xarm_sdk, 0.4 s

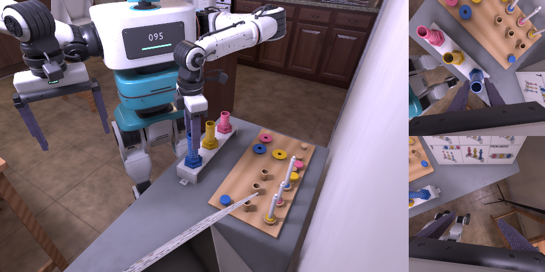R 393 -299 247, 0 0 -100, 0 -100 0, 128. L 418 -4 140, 1 0 -100, 99 -12 1, 44. Base. Camera 960 -245 626, -69 36 -62, 46 89 0
right.set_servo_cartesian([392.9, -299.0, 247.2, -180.0, 0.0, -0.1])
right.set_gripper_position(850)
left.set_servo_cartesian([418.0, -4.0, 139.9, 179.7, 0.0, 83.0])
left.set_gripper_position(291)
base.move(0.0, 0.0, 0.0)

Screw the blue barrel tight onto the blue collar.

right.set_servo_cartesian([392.9, -299.0, 247.1, -180.0, 0.0, -0.1])
left.set_servo_cartesian([417.7, -4.4, 139.9, 179.8, -0.1, 82.9])
left.set_gripper_position(0)
base.move(-0.1, 0.0, 0.0)
